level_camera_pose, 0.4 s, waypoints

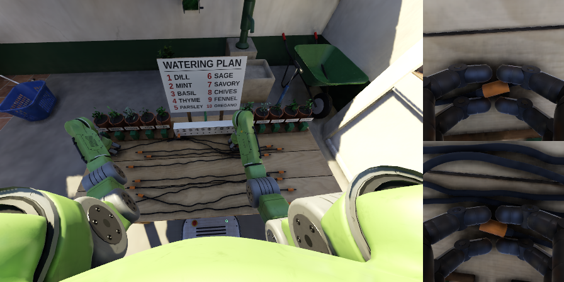R 161 735 414, 8 100 1, -98 8 -16, 3, tips 18 -9 131, 18 10 131, -18 9 131, -18 -10 131. L -573 735 372, -5 100 3, -100 -5 1, 3, tips 19 10 131, 18 -9 131, -18 -10 131, -18 10 131. Base. Camera 738, 0 85 53, 100 0 0
R540684354508600501402508484003t500500500i500500500m500500500r500500500 L357684343495600503400495501003t500500500i500500500m500500500r500500500 B500500500

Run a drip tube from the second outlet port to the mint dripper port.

R540678353507600500400507500020t500491500i500508500m500509500r500492500 L357679342496600502401496485020t500508500i500491500m500492500r500509500
